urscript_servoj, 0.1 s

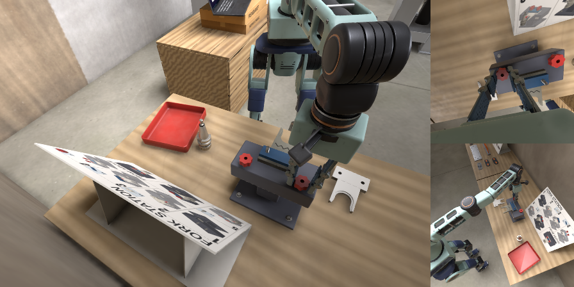R joints 12 84 83 18 98 -93 -152, 738 -46 158, 0 -1 -100, -39 -92 1, 30. Torso joints 429. Camera 1001 -170 579, -63 -13 -76, -13 99 -7
servoj([0.2170, 1.4729, 1.4425, 0.3174, 1.7144, -1.6264, -2.6462])
rq_move(199)
set_torso([0.429])

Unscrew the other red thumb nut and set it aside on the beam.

servoj([0.1847, 1.4785, 1.4417, 0.2501, 1.7139, -1.6325, -2.6814])
rq_move(215)
